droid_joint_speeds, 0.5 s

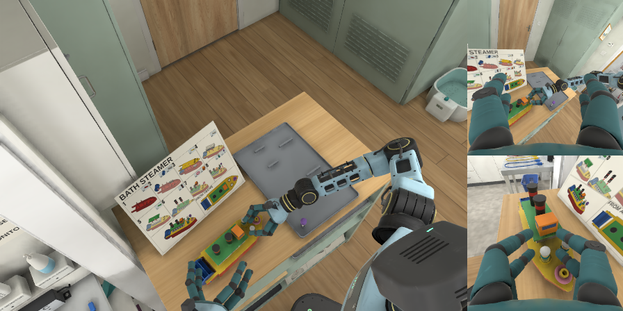R joints 0 66 -38 117 77 -13 60, 447 -162 102, 57 65 -50, 75 -66 0, 33, tips 19 -25 131, 19 24 131, -19 25 131, -19 -25 131. L joints 22 50 -9 131 -73 54 -97, 416 73 423, 25 -95 -18, -87 -30 38, 112, tips 19 66 131, 19 -66 131, -19 -66 131, -19 66 131. Torso joints 781. Base. Camera 254 215 1241, 28 -45 -85, -89 -45 -6

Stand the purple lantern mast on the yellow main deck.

[-1.45, -0.14, 1.49, 0.10, 1.57, -0.34, -1.75, 0.70, 0.000, 0.000, 0.000, 0.000, 0.000, 0.000, 0.000, 0.000, 0.000, 0.000, 0.000, 0.000, 0.00, 0.00, 0.00, 0.00, 0.00, 0.00, 0.00, 0.00, 0.000, 0.000, 0.000, 0.000, 0.000, 0.000, 0.000, 0.000, 0.000, 0.000, 0.000, 0.000, 0.000, 0.000, 0.000, 0.000]
